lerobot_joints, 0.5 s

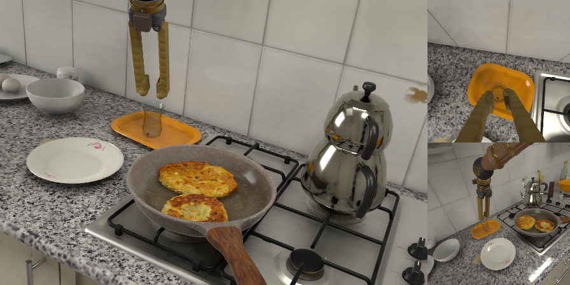R joints 27 32 80 -1 48 1, 959 -475 1041, 31 -16 -94, -46 -89 1, 22. Camera -90 -250 1444, 84 -32 -45, -30 -95 11
{"j1.pos": 26.7, "j2.pos": 32.2, "j3.pos": 79.9, "j4.pos": -0.7, "j5.pos": 47.6, "j6.pos": 0.8, "grip.pos": 16}

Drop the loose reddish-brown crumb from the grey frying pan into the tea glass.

{"j1.pos": 26.8, "j2.pos": 24.7, "j3.pos": 89.6, "j4.pos": -0.4, "j5.pos": 45.5, "j6.pos": 0.5, "grip.pos": 56}
